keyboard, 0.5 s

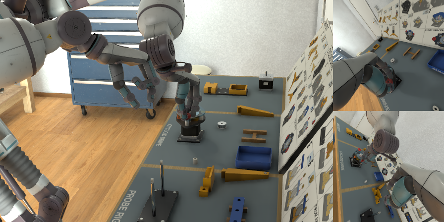R -78 438 1178, 29 95 -14, 86 -19 48, 10, tips 21 36 153, 24 79 155, 9 55 93. L 42 580 1426, 0 100 -1, -54 -1 -84, 14, tips 23 -38 153, 34 -72 154, 9 -74 154. Base. Camera 691, -1 37 93, 100 4 0

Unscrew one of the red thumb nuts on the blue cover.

L> r1 q15 x14
